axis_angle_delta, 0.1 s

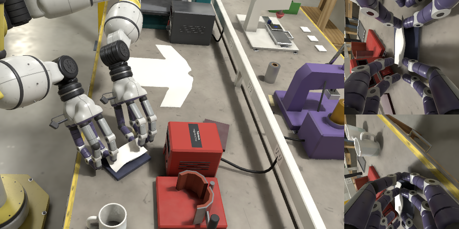R 739 104 927, 66 -14 -74, -73 15 -67, 0, tips 30 -8 235, 29 11 235, -29 6 232, -29 -16 238. L 783 272 927, 62 -27 -73, -73 15 -67, 25, tips 30 12 234, 29 -38 235, -29 -15 235, -29 15 234. Camera 1296 -501 1842, -35 68 -64, 83 54 12

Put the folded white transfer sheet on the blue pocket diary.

right position: 0.0 0.0 0.0; thumb: 0.0 2.4 -1.3; index: 0.0 -3.6 -2.0; middle: 0.0 -3.2 -1.7; ring: 0.0 4.2 -2.2
left position: 0.1 0.6 0.0; gripper: 2.6; thumb: 0.0 0.0 0.0; middle: 0.0 0.0 0.0; ring: 0.0 0.0 0.0
